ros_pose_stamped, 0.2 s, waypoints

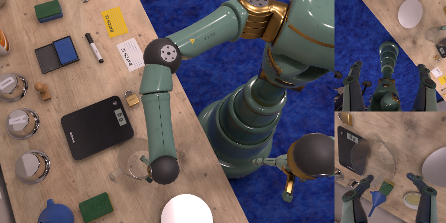R 462 -275 185, -8 -25 -97, 28 92 -26, 52, tips 0 -32 97, 0 31 97. L 399 -10 405, 0 0 -100, 0 -100 0, 83, tips 0 50 96, 0 -49 97. Camera 563 -187 1050, -29 -12 -95, -36 93 -1
right_pose: {position: {x: 0.4618, y: -0.2754, z: 0.1852}, orientation: {x: -0.147, y: -0.981, z: 0.129, w: 0.020}}
right_gripper: {position: 0.0523}
right_thumb: {thumb_x: 0.0000, thumb_y: -0.0321, thumb_z: 0.0967}
right_index: {index_x: 0.0000, index_y: 0.0311, index_z: 0.0969}
left_pose: {position: {x: 0.3990, y: -0.0104, z: 0.4054}, orientation: {x: -1.000, y: 0.000, z: 0.001, w: 0.001}}
left_gripper: {position: 0.0832}
left_thumb: {thumb_x: 0.0000, thumb_y: 0.0497, thumb_z: 0.0964}
left_index: {index_x: 0.0000, index_y: -0.0493, index_z: 0.0967}

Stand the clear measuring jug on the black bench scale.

right_pose: {position: {x: 0.4615, y: -0.2751, z: 0.1854}, orientation: {x: -0.147, y: -0.980, z: 0.129, w: 0.019}}
right_gripper: {position: 0.0157}
right_thumb: {thumb_x: 0.0000, thumb_y: -0.0141, thumb_z: 0.0937}
right_index: {index_x: 0.0000, index_y: 0.0031, index_z: 0.0899}
left_pose: {position: {x: 0.3990, y: -0.0104, z: 0.4054}, orientation: {x: -1.000, y: 0.000, z: 0.001, w: 0.000}}
